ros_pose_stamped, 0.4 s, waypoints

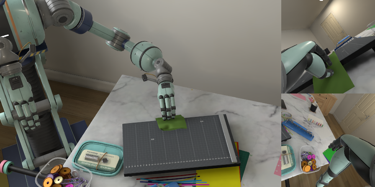R 514 11 1047, 0 0 -100, 100 0 0, 96, tips 15 -12 123, 21 106 124, 4 106 125, -13 107 122. L 507 470 801, 62 -21 -75, -71 26 -66, 11, tips 15 -34 125, 21 -59 125, 4 -61 125, -12 -61 122. Camera 1459 49 1891, -69 24 -68, 39 92 -8
right_pose: {position: {x: 0.5140, y: 0.0110, z: 1.0475}, orientation: {x: 0.707, y: 0.707, z: 0.000, w: 0.001}}
right_gripper: {position: 0.0960}
right_thumb: {thumb_x: 0.0149, thumb_y: -0.0120, thumb_z: 0.1231}
right_index: {index_x: 0.0211, index_y: 0.1056, index_z: 0.1242}
right_middle: {middle_x: 0.0039, middle_y: 0.1063, middle_z: 0.1253}
right_ring: {ring_x: -0.0126, ring_y: 0.1067, ring_z: 0.1216}
left_pose: {position: {x: 0.5067, y: 0.4700, z: 0.8009}, orientation: {x: -0.540, y: 0.766, z: -0.284, w: 0.205}}
left_gripper: {position: 0.0112}
left_thumb: {thumb_x: 0.0151, thumb_y: -0.0338, thumb_z: 0.1247}
left_index: {index_x: 0.0212, index_y: -0.0595, index_z: 0.1249}
left_middle: {middle_x: 0.0041, middle_y: -0.0605, middle_z: 0.1249}
left_ring: {ring_x: -0.0123, ring_y: -0.0610, ring_z: 0.1217}

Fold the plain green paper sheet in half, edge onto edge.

right_pose: {position: {x: 0.5147, y: 0.0112, z: 1.0471}, orientation: {x: 0.707, y: 0.707, z: 0.000, w: 0.001}}
left_pose: {position: {x: 0.5095, y: 0.4685, z: 0.7975}, orientation: {x: -0.536, y: 0.759, z: -0.300, w: 0.215}}
left_gripper: {position: 0.0130}
left_thumb: {thumb_x: 0.0152, thumb_y: -0.0322, thumb_z: 0.1249}
left_index: {index_x: 0.0217, index_y: -0.0601, index_z: 0.1247}
left_middle: {middle_x: 0.0041, middle_y: -0.0593, middle_z: 0.1246}
left_ring: {ring_x: -0.0123, ring_y: -0.0613, ring_z: 0.1217}
